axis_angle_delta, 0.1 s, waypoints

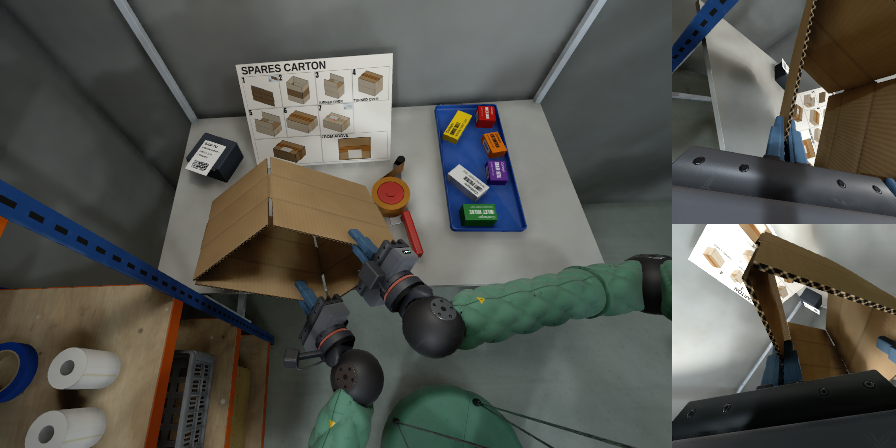R 621 28 288, 97 3 -25, -21 64 -74, 3. L 622 160 191, 96 4 -27, 23 -64 73, 3. Base. Camera 414 157 845, 40 -19 -90, -52 -85 -6

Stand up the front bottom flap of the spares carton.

right position: 1.2 -0.5 1.5; rotation: 0.96 0.29 -0.03 7.0; gripper: 0.1
left position: -0.2 -0.6 1.3; rotation: 0.89 0.29 -0.36 6.3; gripper: 0.0
base: 0.0 0.0 0.0
